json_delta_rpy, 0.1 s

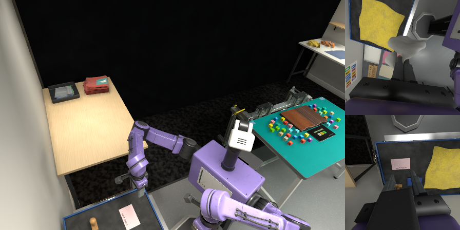R 436 -224 1210, 0 0 -100, 12 99 0, 44. L 438 151 1403, 1 0 -100, -99 12 -1, 6. Base. Camera 787 275 2219, -56 -52 -65, -73 68 8

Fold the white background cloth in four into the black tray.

{"left": {"grip": 0.00}}
